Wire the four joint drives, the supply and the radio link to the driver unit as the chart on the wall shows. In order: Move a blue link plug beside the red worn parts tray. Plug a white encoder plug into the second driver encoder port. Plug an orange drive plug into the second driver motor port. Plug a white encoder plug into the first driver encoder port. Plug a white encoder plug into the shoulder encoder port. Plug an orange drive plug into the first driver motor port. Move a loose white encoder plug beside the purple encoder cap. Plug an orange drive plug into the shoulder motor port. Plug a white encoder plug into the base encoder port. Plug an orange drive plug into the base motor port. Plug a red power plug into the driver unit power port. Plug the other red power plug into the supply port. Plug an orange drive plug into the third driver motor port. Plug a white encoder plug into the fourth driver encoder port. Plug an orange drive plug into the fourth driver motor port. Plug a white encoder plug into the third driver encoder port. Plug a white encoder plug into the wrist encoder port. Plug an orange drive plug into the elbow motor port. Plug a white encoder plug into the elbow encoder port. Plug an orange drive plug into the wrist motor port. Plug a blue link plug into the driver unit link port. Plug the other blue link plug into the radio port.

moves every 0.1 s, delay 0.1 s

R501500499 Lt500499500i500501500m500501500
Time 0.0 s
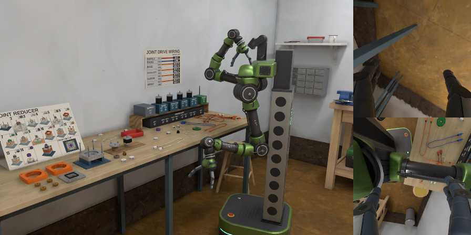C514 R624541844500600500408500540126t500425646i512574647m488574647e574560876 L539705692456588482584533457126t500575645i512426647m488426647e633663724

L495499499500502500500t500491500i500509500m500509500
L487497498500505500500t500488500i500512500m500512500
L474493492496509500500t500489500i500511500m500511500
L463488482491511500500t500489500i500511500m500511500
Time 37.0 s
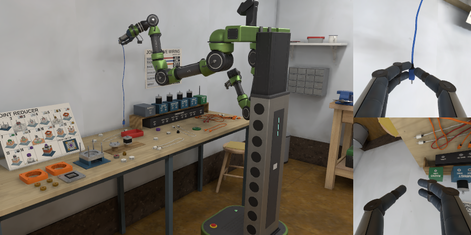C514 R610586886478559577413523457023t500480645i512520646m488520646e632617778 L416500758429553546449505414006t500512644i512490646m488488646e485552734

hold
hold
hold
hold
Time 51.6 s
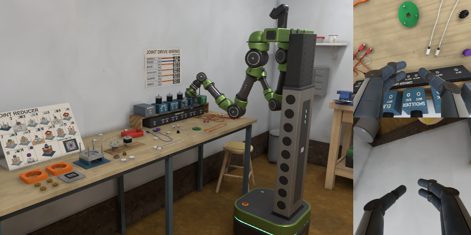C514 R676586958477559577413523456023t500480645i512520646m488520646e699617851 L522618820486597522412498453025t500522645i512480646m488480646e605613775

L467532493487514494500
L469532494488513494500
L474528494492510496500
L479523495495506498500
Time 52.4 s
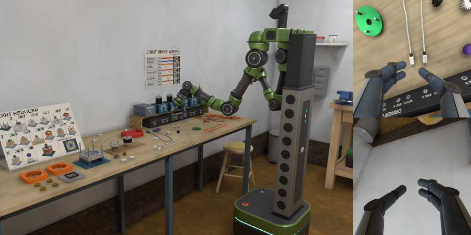C514 R676586958477559577413523456023t500480645i512520646m488520646e699617850 L506635816499600505404500473025t500522645i512480646m488480646e594609778

hold
L501505499500497500500
L502511499500492501500
L502520498500487501500
L503526498500484501500
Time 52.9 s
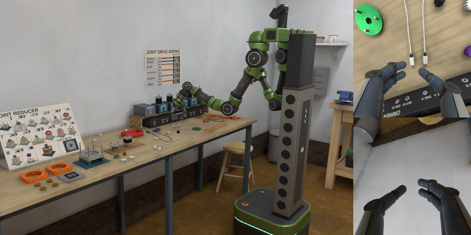C514 R676586958477559577413523456023t500480645i512520646m488520646e699617850 L506637816499600505405500469025t500522645i512480646m488480646e594609778

L502528498500486500500
L502526498500490500500
L501520499
L501514499
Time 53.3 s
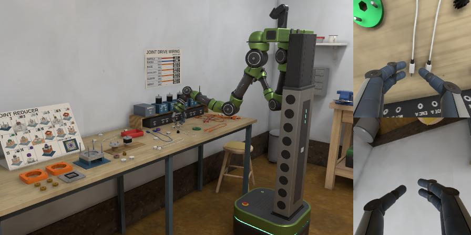C514 R676586958477559577413523456023t500480645i512520646m488520646e699617850 L506647816497600504411500454025t500522645i512480646m488480646e595610778

L501509499
L501505499
hold
hold
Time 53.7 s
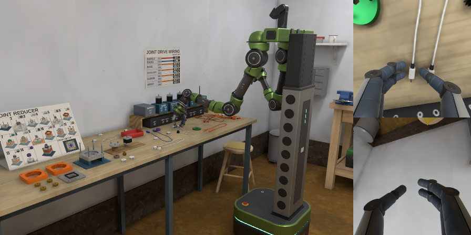C514 R676586958477559577413523456023t500480645i512520646m488520646e699617850 L506650816497600504412500452025t500522645i512480646m488480646e596610777

hold
Lt500495500i500504501m500504500
hold
Lm500504500
Lt500495500i500505500m500504500
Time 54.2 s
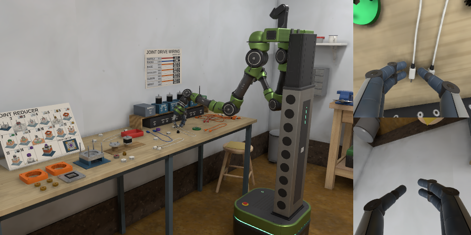C514 R676587958477559577413523456023t500480645i512520646m488520646e699617850 L507650816497600504412500452020t500518645i512481646m488482646e596610777

Lt500495500i500505500m500504500
Lt500495500i500505500m500504500
Lt500495500i500505500m500504500
Lt500501500i500505500m500499500
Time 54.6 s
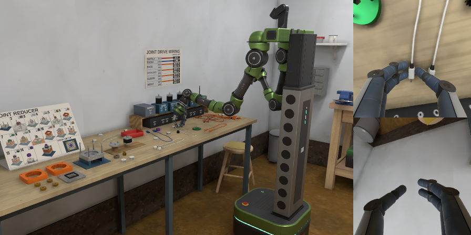C514 R676587958477559577413523456023t500480645i512520646m488520646e699617851 L507650816498600504412500452012t500514646i512484647m488486647e596610777

Lt500501500i500505500
Li500505500
hold
Li500502500
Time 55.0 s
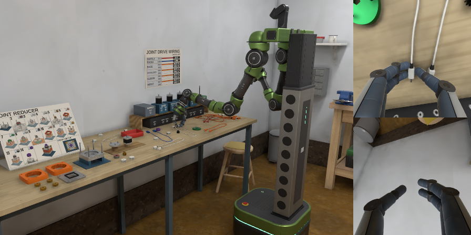C514 R676587958477559577413523456023t500480645i512520646m488520646e699617851 L507650816497600504412500452010t500514646i512487647m488485647e596610777

Lt500496498i500502499m500503499
Lt500493497i500504498m500505498
Lt500491497i500506498m500507498
Lt500493497m500506498
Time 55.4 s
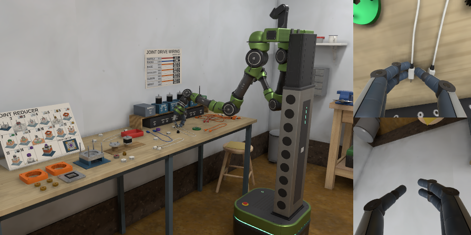C514 R676587958477559577413523456023t500480645i512520646m488520646e699617851 L507651816497600504412500452008t500512645i512488646m488486646e596610777

Lt500494498
hold
hold
L500497499t500490496i500509497m500509497
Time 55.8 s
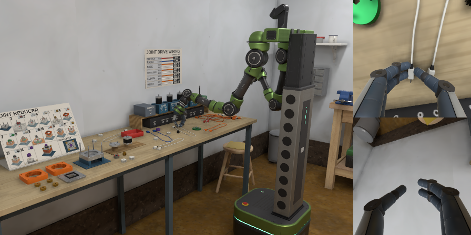C514 R676586958477559577413523456023t500480645i512520646m488520646e699617851 L507651816497600504412500452007t500511645i512488646m488486646e596610777

L500491499t500488494i500511496m500511496
L500479499t500487494
L500467499501500501500
L501455499502499503500
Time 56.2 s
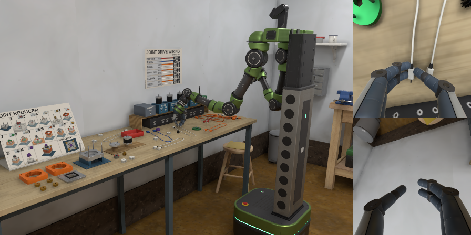C514 R676586958477559577413523456023t500480645i512520646m488520646e699617851 L506648815497600504412500452006t500511644i512489646m488486646e596610777

L501446499503499505500
L500441499505498507500
L498439500505498509500
L495439501506497509500
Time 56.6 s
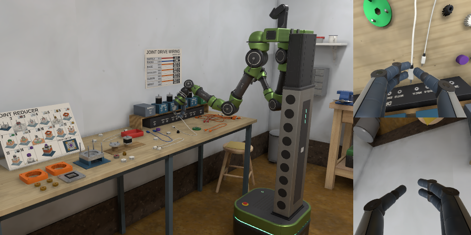C514 R676586958477559577413523456023t500480645i512520646m488520646e699617850 L506630816491599508413496451006t500511644i512489646m488486646e594609778

L493438503506497509500
L491438503506498508500
L489438504506498508500
L488438504506498508500
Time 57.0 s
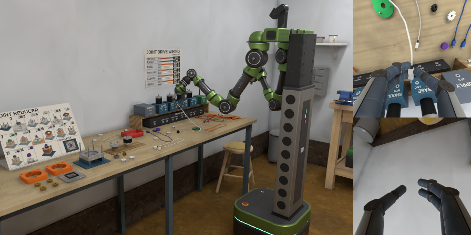C514 R676586958477559577413523456023t500480645i512520646m488520646e699617850 L503607817480597515415491448006t500511644i512489646m488486646e589606781

L487438505505498508500
L488438504505498508500
L488438504505498508500
L489438504506498508500
